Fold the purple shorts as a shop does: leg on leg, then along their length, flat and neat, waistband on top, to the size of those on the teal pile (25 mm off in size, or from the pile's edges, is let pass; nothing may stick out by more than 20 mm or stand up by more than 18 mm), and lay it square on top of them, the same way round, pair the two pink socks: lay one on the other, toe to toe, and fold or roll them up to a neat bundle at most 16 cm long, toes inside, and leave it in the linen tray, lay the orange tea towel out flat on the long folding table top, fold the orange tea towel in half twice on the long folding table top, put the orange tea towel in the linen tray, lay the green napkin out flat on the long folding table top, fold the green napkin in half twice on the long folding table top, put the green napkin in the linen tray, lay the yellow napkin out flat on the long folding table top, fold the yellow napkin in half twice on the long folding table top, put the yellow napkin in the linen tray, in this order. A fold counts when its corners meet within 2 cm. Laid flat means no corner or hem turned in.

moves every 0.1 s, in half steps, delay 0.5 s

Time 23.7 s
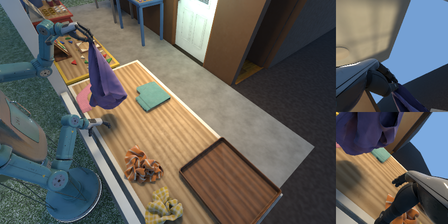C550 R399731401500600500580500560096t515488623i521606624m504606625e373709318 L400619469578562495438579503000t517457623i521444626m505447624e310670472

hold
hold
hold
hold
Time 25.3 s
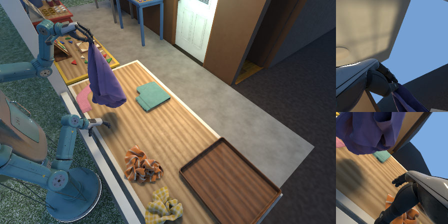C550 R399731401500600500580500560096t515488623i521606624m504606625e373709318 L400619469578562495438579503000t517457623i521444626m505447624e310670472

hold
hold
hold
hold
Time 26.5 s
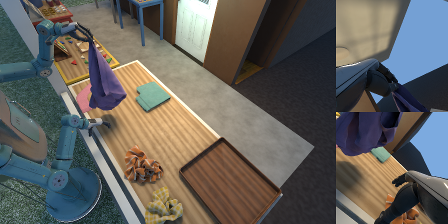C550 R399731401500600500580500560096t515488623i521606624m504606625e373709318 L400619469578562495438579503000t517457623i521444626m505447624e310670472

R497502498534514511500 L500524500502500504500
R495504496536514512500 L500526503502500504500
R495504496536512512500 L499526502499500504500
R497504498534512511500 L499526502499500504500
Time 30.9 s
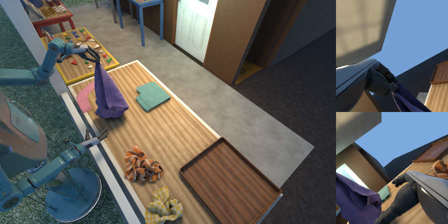C550 R394735404500515599600500500096t515488623i521606624m504606625e327714301 L400652469568573496427568504000t517457623i521444626m505447624e301685468

hold
hold
hold
hold
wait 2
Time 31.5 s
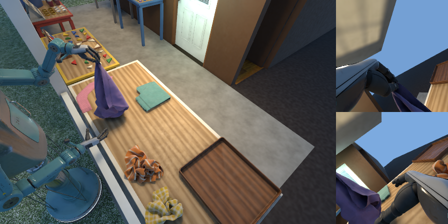C550 R394735404500515599600500500096t515488623i521606624m504606625e327714301 L400652469568573496427568504000t517457623i521444626m505447624e301685468

hold
hold
hold
hold
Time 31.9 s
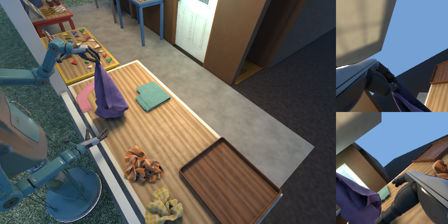C550 R394735404500515599600500500096t515488623i521606624m504606625e327714301 L400652469568573496427568504000t517457623i521444626m505447624e301685468

hold
hold
hold
hold
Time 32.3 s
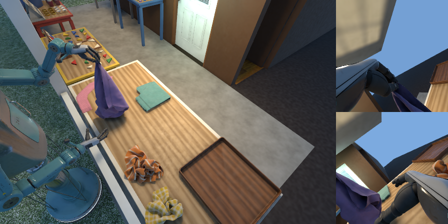C550 R394735404500515599600500500096t515488623i521606624m504606625e327714301 L400652469568573496427568504000t517457623i521444626m505447624e301685468

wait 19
Re506500495
hold
Re510500493
hold
R500500500e512500491
Re518500489
Re529498482
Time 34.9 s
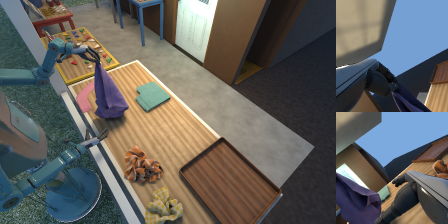C550 R394735404500515599600500500096t515488623i521606624m504606625e328714300 L400652469568573496427568504000t517457623i521444626m505447624e301685468

Re545496477
Re566492469
R500500500e582488467
R503498510500502500500e565492487
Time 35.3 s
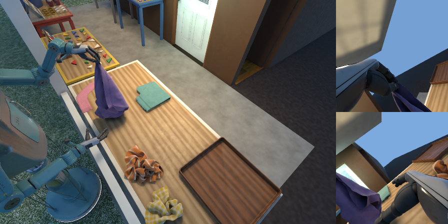C550 R394735404500515599600500500096t515488623i521606624m504606625e330714299 L400652469568573496427568504000t517457623i521444626m505447624e301685468

R504498525500506500500
R506496545503510500500
R509494562503512500500
R515492569503514500500
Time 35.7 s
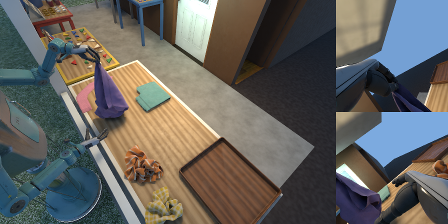C550 R394735404500515599600500500096t515488623i521606624m504606625e343712293 L400652469568573496427568504000t517457623i521444626m505447624e301685468

R519494572503516500500e511514578
R514494561502514501500e526506565
R509496544500510500500e529502544
R504498525500506500500
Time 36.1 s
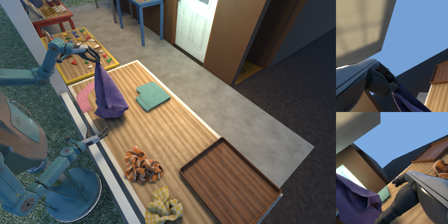C550 R395734410505514599600500495096t515488623i521606624m504606625e345715301 L400652469568573496427568504000t517457623i521444626m505447624e301685468

hold
R499498502
hold
hold
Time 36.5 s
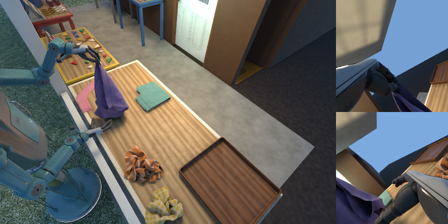C550 R399732424515512598599500485096t515488623i521606624m504606625e348717314 L400652469568573496427568504000t517457623i521444626m505447624e301685468

hold
hold
hold
hold
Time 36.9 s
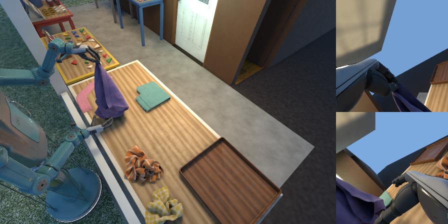C550 R399732426517512598599500483096t515488623i521606624m504606625e349717316 L400652469568573496427568504000t517457623i521444626m505447624e301685468

hold
hold
Re510498497
Re531494496
Re552490494
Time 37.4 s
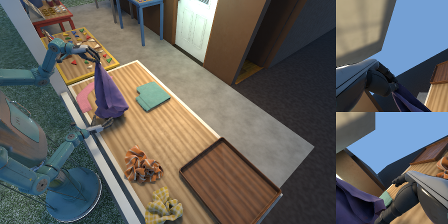C550 R399732426517512598599500483096t515488623i521606624m504606625e349717316 L400652469568573496427568504000t517457623i521444626m505447624e301685468

Re562486494
R500500500e564484498
Re563480503
Re561478506
R500500500498500499500t500503501i500497501m500497500e553478510
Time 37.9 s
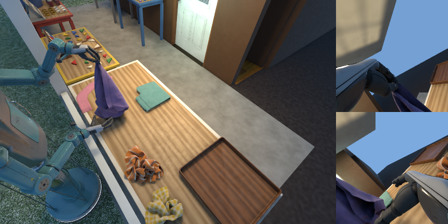C550 R399732426517512598599500483096t515488623i521606624m504606625e354716315 L400652469568573496427568504000t517457623i521444626m505447624e301685468

R498498503493502492500t500504501i500495501m500495500
R493494510489504484500t500505501m500495500
R488490513482508477500t500504501i500497500m500496500
R488488516477510470500t500509502i500495501e494504528
